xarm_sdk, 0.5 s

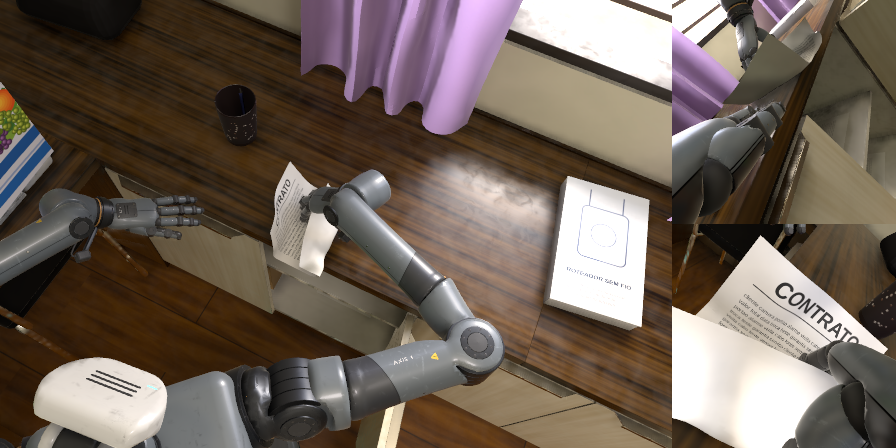R 436 -412 784, -10 -11 -99, 75 64 -15, 96, tips 18 -13 122, 29 106 123, 6 110 124, -18 107 121. L 541 -44 776, 9 -21 -97, 9 97 -20, 28, tips 58 -103 74, 33 -142 96, 6 -153 101, -22 -144 97. Camera -48 -201 1883, 39 -19 -90, -33 -94 5
right.set_servo_cartesian([435.8, -411.7, 784.0, -171.6, 1.3, 130.5])
right.set_gripper_position(850)
right.move_thumb(17.5, -12.6, 121.9)
right.move_index(29.1, 106.0, 123.2)
right.move_middle(5.6, 109.8, 123.6)
right.move_ring(-18.0, 106.7, 121.1)
left.set_servo_cartesian([541.0, -44.4, 775.9, -168.2, 6.2, 175.9])
left.set_gripper_position(247)
left.move_thumb(57.8, -103.2, 74.2)
left.move_index(33.3, -142.4, 96.0)
left.move_middle(5.6, -152.9, 101.4)
left.move_ring(-21.8, -143.9, 96.7)

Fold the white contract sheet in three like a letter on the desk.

right.set_servo_cartesian([396.7, -390.0, 779.3, -170.0, 0.6, 125.9])
right.move_thumb(18.2, -12.6, 121.8)
right.move_index(28.9, 106.3, 124.0)
right.move_middle(5.6, 105.6, 125.6)
right.move_ring(-18.3, 106.6, 121.5)
left.set_servo_cartesian([541.6, -45.0, 775.7, -168.3, 6.2, 175.9])
left.set_gripper_position(246)
left.move_thumb(58.2, -103.0, 73.5)
left.move_index(33.4, -142.1, 96.3)
left.move_middle(5.6, -152.8, 101.6)
